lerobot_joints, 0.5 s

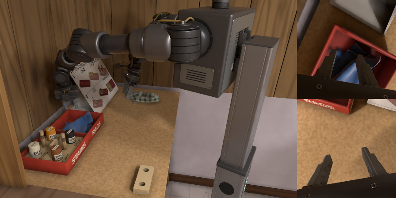R joints 87 10 -105 104 -63 -18 130, 483 -4 171, 19 23 -96, 78 -62 0, 60. L joints 85 10 -129 44 -39 28 -92, 701 182 108, 12 -25 -96, -80 -60 6, 40. Torso joints 910. Base. Camera -226 920 683, 48 -77 -42, -84 -54 3
{"right_j1.pos": 86.5, "right_j2.pos": 9.8, "right_j3.pos": -104.8, "right_j4.pos": 104.2, "right_j5.pos": -62.8, "right_j6.pos": -18.5, "right_j7.pos": 129.5, "right_grip.pos": 54, "left_j1.pos": 84.7, "left_j2.pos": 9.9, "left_j3.pos": -128.8, "left_j4.pos": 43.9, "left_j5.pos": -39.5, "left_j6.pos": 28.3, "left_j7.pos": -92.3, "left_grip.pos": 36, "t1.pos": 910.4, "forward.pos": 0.0, "left.pos": 0.0, "turn_left.pos": 0.0}

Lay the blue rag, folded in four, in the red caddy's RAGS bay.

{"right_j1.pos": 86.5, "right_j2.pos": 9.8, "right_j3.pos": -104.8, "right_j4.pos": 104.2, "right_j5.pos": -62.7, "right_j6.pos": -18.5, "right_j7.pos": 129.5, "right_grip.pos": 54, "left_j1.pos": 75.1, "left_j2.pos": 1.2, "left_j3.pos": -140.0, "left_j4.pos": 19.8, "left_j5.pos": -31.1, "left_j6.pos": 46.9, "left_j7.pos": -103.8, "left_grip.pos": 36, "t1.pos": 910.8, "forward.pos": 0.1, "left.pos": 0.0, "turn_left.pos": 0.0}
